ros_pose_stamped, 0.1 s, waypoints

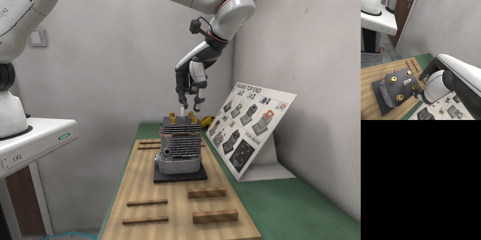R 608 188 1023, 1 -1 -100, -75 66 -1, 18, tips 21 38 177, 21 94 179, 9 62 106, -14 57 93, -30 55 85. Base. Camera 686 -410 1144, -18 94 -28, 98 18 -1
pose: {position: {x: 0.6076, y: 0.1881, z: 1.0232}, orientation: {x: -0.413, y: 0.911, z: -0.004, w: 0.002}}
gripper: {position: 0.0183}
thumb: {thumb_x: 0.0209, thumb_y: 0.0382, thumb_z: 0.1768}
index: {index_x: 0.0213, index_y: 0.0940, index_z: 0.1785}
middle: {middle_x: 0.0087, middle_y: 0.0617, middle_z: 0.1056}
ring: {ring_x: -0.0136, ring_y: 0.0570, ring_z: 0.0935}
little: {little_x: -0.0298, little_y: 0.0551, little_z: 0.0846}
base: {forward: 0.0000, left: 0.0000, turn_left: 0.000}

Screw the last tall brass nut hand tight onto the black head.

pose: {position: {x: 0.5999, y: 0.1852, z: 1.0419}, orientation: {x: -0.424, y: 0.906, z: 0.000, w: 0.001}}
gripper: {position: 0.0217}
thumb: {thumb_x: 0.0211, thumb_y: 0.0358, thumb_z: 0.1768}
index: {index_x: 0.0207, index_y: 0.0974, index_z: 0.1786}
middle: {middle_x: 0.0086, middle_y: 0.0615, middle_z: 0.1055}
ring: {ring_x: -0.0141, ring_y: 0.0568, ring_z: 0.0932}
little: {little_x: -0.0302, little_y: 0.0549, little_z: 0.0839}
base: {forward: 0.0001, left: -0.0003, turn_left: 0.000}
